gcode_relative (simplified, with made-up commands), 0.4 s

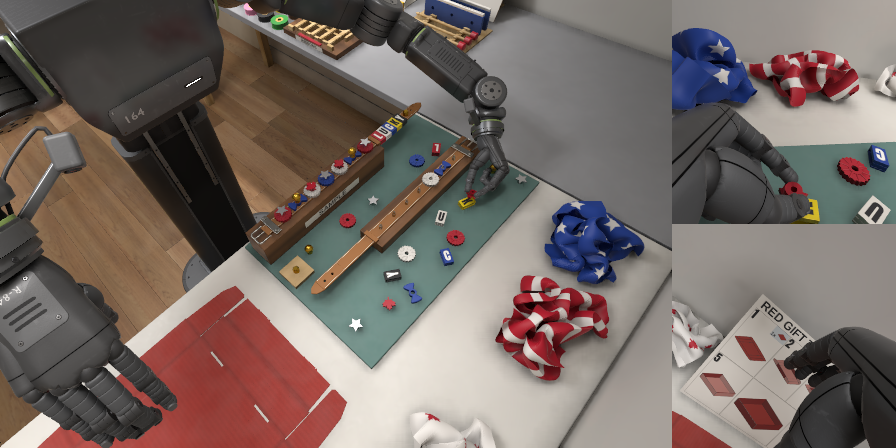R 571 -220 401, 0 0 -100, 100 0 0, 81, tips 13 -10 103, 18 89 104, 3 89 105, -11 90 102, -24 88 86. L 539 378 44, 4 -83 -56, -100 -5 0, 3, tips 13 -28 105, 14 -50 106, 5 -37 57, -8 -35 50, -18 -34 46. Base. Camera 772 -135 723, -46 31 -83, 67 74 -9

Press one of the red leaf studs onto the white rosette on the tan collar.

T2 G91 G1 X0.9 Y1.1 Z5.4 A3.5 B-0.2 C-1.5 S0.0
